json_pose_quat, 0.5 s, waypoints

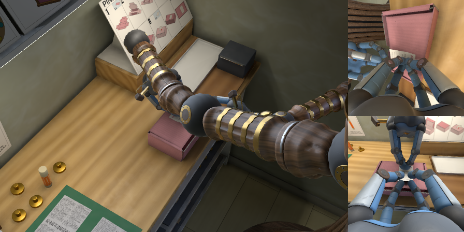R 540 -101 909, 92 8 -38, -21 -73 -66, 20, tips 0 -19 178, 20 0 179, 0 20 179, -20 0 179. L 629 -91 886, -58 0 -82, 57 72 -40, 0, tips 0 8 179, 10 -1 180, 1 -10 180, -9 -1 180. Base. Camera 171 737 1983, 32 -56 -77, -85 -53 4
{"right": {"position": [0.540, -0.101, 0.909], "rotation": [0.235, -0.779, 0.285, -0.506], "gripper": 0.020, "thumb": [0.000, -0.019, 0.178], "index": [0.020, 0.000, 0.179], "middle": [0.000, 0.020, 0.179], "ring": [-0.020, 0.000, 0.179]}, "left": {"position": [0.629, -0.091, 0.886], "rotation": [0.279, -0.358, -0.883, 0.116], "gripper": 0.000, "thumb": [0.000, 0.008, 0.179], "index": [0.010, -0.001, 0.180], "middle": [0.001, -0.010, 0.180], "ring": [-0.009, -0.001, 0.180]}, "base": [0.000, 0.000, 0.000]}

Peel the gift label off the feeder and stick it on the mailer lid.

{"right": {"position": [0.495, -0.120, 0.933], "rotation": [0.181, -0.768, 0.355, -0.502], "gripper": 0.051, "thumb": [0.000, -0.037, 0.178], "index": [0.037, 0.000, 0.179], "middle": [0.000, 0.037, 0.179], "ring": [-0.037, 0.000, 0.178]}, "left": {"position": [0.628, -0.092, 0.880], "rotation": [0.277, -0.358, -0.884, 0.115], "thumb": [0.000, -0.016, 0.163], "index": [-0.026, 0.000, 0.153], "middle": [0.000, 0.028, 0.153], "ring": [0.027, 0.000, 0.153]}}
